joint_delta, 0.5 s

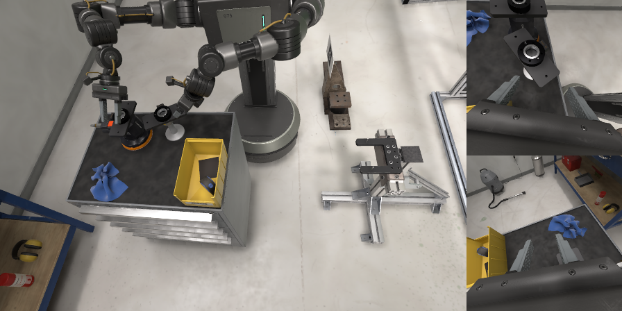R joints 129 60 -107 109 -73 -16 -36, 613 -441 1055, 73 -11 -67, -15 -99 0, 46. L joints 110 -10 -94 63 -54 40 -109, 500 -209 993, -22 -57 -79, -93 36 0, 94. Torso joints 587. Camera 1118 170 1772, -45 -18 -87, -11 98 -15

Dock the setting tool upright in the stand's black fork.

R500500500500500500499500 L481464497440531516490500
